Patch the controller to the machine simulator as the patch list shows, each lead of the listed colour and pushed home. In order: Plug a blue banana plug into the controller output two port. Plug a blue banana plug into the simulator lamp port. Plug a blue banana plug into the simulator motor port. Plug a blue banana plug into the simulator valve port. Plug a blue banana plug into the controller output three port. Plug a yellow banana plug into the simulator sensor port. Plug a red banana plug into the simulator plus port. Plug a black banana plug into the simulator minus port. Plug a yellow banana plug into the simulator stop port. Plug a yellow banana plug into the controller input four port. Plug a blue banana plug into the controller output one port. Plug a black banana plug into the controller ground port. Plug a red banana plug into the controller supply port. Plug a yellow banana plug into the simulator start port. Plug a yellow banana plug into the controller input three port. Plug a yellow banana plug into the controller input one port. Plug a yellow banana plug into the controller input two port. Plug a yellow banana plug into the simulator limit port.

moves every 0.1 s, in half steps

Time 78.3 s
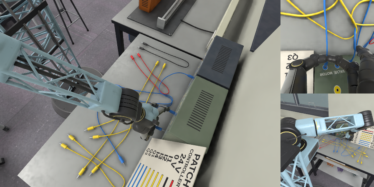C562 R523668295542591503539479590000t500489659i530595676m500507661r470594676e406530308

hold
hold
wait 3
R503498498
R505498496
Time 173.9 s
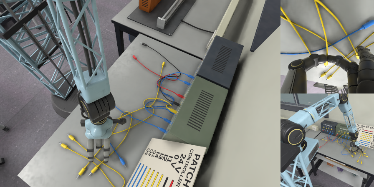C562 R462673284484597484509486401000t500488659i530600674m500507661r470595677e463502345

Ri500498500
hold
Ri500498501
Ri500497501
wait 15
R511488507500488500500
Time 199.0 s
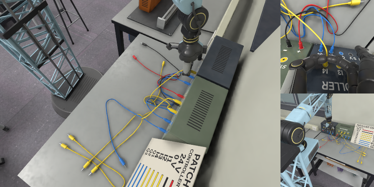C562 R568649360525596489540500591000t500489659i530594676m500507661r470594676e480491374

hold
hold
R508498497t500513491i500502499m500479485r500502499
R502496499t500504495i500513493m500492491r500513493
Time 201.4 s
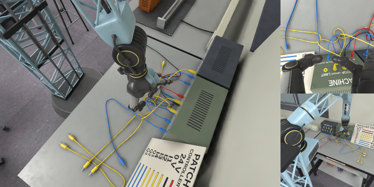C562 R511641311521597492564492576025t500475658i530625657m500523660r470624657e441474337

R425528409504510499500
R425530406504510499500
R427538408503510500500
R432544408502512499500
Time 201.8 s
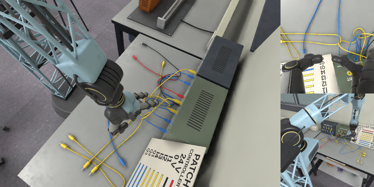C562 R495648290521598493570490571025t500475658i530625657m500523660r470625657e424483323

R439552413503512498500
R444560417504512499500
R459568426504512499500
R480572439502510499500
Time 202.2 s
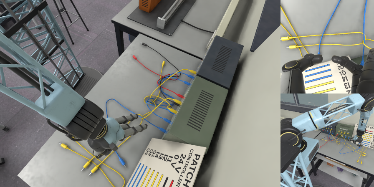C562 R483661272521598495576487564025t500475658i530625657m500523660r470624657e410500312

R495562458502508499500
R503546475502508499500
R502524486
R502506496
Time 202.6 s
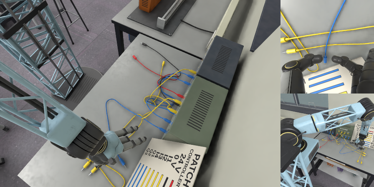C562 R483671266521598496579485559025t500475658i530625657m500523660r470624657e409512309

hold
hold
hold
hold
hold
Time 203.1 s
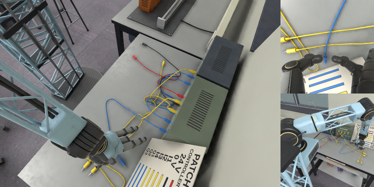C562 R483671266521598495579486560025t500475658i530625657m500523660r470624657e409512309

R502502499t500503500m500496500
R503506498500498500500t500501500m500498499
R503508495t500506498i500497503m500491496r500498502
R502506493497498500500t500502500i500499500m500498500r500500499
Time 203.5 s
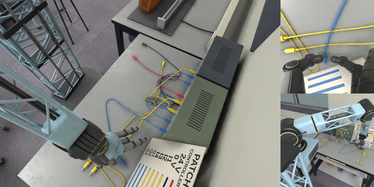C562 R483673265521598495578486561017t500478657i530624658m500518658r470624658e409514309

R505506493t500501499m500497499r500499500
R506508495500498500500t500506497i500498502m500491496r500498502
R503510495t500501500i500502498m500501501r500503497
R502510496t500502500i500499501m500497500r500504497
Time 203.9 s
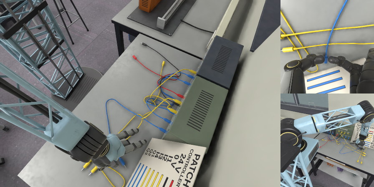C562 R484675263521598495578486562010t500481656i530623658m500514657r470620661e410516309

R503508498t500499502i500501499m500506504r500505496
R502510499r500505496
R502512499t500499501i500503497r500502498
R500512500i500504496
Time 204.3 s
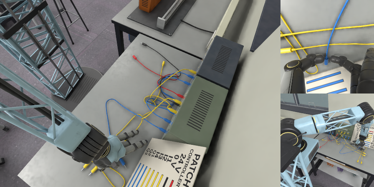C562 R484677263521598495578486562015t500480658i530621660m500518660r470624657e410519309

R501510502
R501510502i500503497
R500510500
R500510500
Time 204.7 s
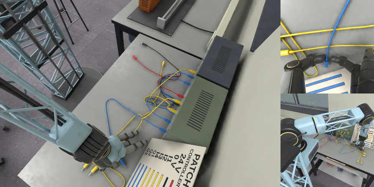C562 R484679263521598495578486561015t500480657i530619662m500518660r470624657e410521309

Ri500503497
R500498500i500503497
hold
Rt500499501i500503497
R500500503i500503497
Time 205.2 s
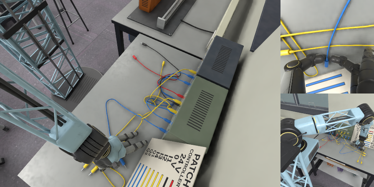C562 R484679263521598495578486562015t500480657i530618663m500518660r470624657e410521309

hold
hold
Rt500502500i500509492m500497500
Rt500505500m500495500
Rm500495500
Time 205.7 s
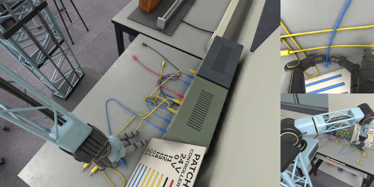C562 R484679263521598495578486562012t500481658i530618662m500516660r470624657e410521309

Rt500504500m500495499
Rt500503500m500495499
Rt500503500m500495500
Rt500504500m500495500
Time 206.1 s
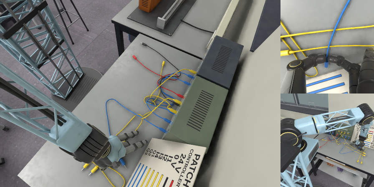C562 R484679263521598495578486562002t500485658i530620661m500511660r470624657e410521309

Rt500504500m500496500
Rt500504500m500496500
Rt500505500m500495500
Rm500494499
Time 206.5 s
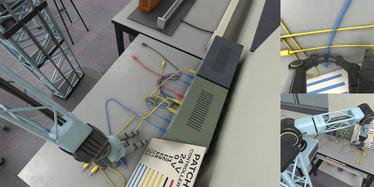C562 R484679263522598495578486562000t500488659i530620661m500509661r470624657e410521309

Rt500504497i500503497m500492496r500499501
R502498499t500510493i500500499m500483489r500494505
R502490499t500515489i500496503m500476483r500493506
R500480500i500494505r500492506
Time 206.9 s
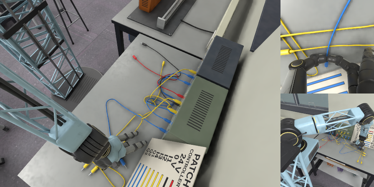C562 R485678263521598495578486562000t500488659i530616664m500508661r470620661e410520309

R498472501t500512492i500494504m500482488r500492506
R500472500t500508495i500495503m500488493r500492506
R501484502r500492505
Ri500494504r500492505
